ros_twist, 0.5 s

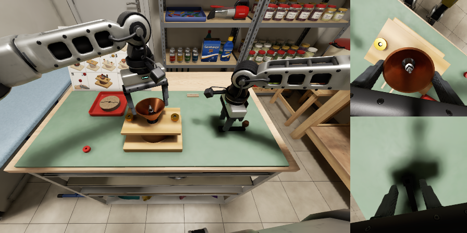R 417 -245 58, 0 0 -100, 99 -12 0, 44. L 436 25 167, -14 -3 -99, -25 97 1, 94. Base. Head -8 49. Camera 117 -11 473, 65 -9 -76, -14 -99 0

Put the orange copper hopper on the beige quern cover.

right_twist: {linear: {x: 0.000, y: 0.000, z: 0.000}, angular: {x: 0.00, y: 0.00, z: 0.00}}
right_gripper: {position: 0.044}
left_twist: {linear: {x: 0.000, y: 0.000, z: -0.013}, angular: {x: 0.00, y: 0.00, z: 0.00}}
left_gripper: {position: 0.084}
cmd_vel: {linear: {x: 0.000, y: 0.000}, angular: {z: 0.000}}
head: {pan: 0.00, tilt: 0.00}
